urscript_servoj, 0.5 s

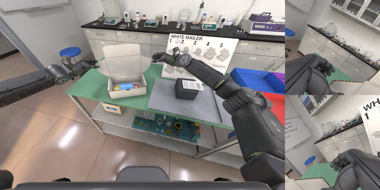R joints 74 35 -71 70 108 -23 44, 708 -69 974, 10 95 -31, 99 -10 0, 48, tips 13 9 104, 18 69 105, 3 70 105, -10 70 102, -23 72 92. L joints 94 68 -103 96 56 -6 114, 647 272 973, 44 -84 -31, -89 -46 0, 48, tips 12 -9 105, 18 -70 105, 3 -70 105, -10 -70 102, -23 -72 92. Torso joints 605. Base. Head 0 48. Camera 134 1 1273, 67 0 -75, 0 -100 0
servoj([1.2981, 0.6070, -1.2346, 1.2270, 1.8837, -0.4054, 0.7746]) # right
rq_move(102) # right
set_thumb([0.013, 0.009, 0.104]) # right
set_index([0.018, 0.069, 0.105]) # right
set_middle([0.003, 0.070, 0.105]) # right
set_ring([-0.010, 0.070, 0.102]) # right
set_little([-0.023, 0.072, 0.092]) # right
servoj([1.6333, 1.1929, -1.7925, 1.6764, 0.9755, -0.1027, 1.9852]) # left
rq_move(104) # left
set_thumb([0.012, -0.009, 0.105]) # left
set_index([0.018, -0.070, 0.105]) # left
set_middle([0.003, -0.070, 0.105]) # left
set_ring([-0.010, -0.070, 0.102]) # left
set_little([-0.023, -0.072, 0.092]) # left
set_torso([0.605])
set_base([0.000, 0.000, 0.0000])
set_head([-0.0014, 0.8390])

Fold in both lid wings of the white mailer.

servoj([1.4084, 0.5925, -1.4438, 1.2970, 1.7255, -0.2491, 1.0720]) # right
rq_move(101) # right
set_thumb([0.013, 0.008, 0.104]) # right
servoj([1.4326, 1.1753, -1.5339, 1.7118, 0.8207, -0.2089, 2.0761]) # left
rq_move(102) # left
set_index([0.018, -0.069, 0.105]) # left
set_little([-0.023, -0.073, 0.092]) # left
set_torso([0.603])
set_base([0.000, 0.000, 0.0002])
set_head([-0.0031, 0.8387])
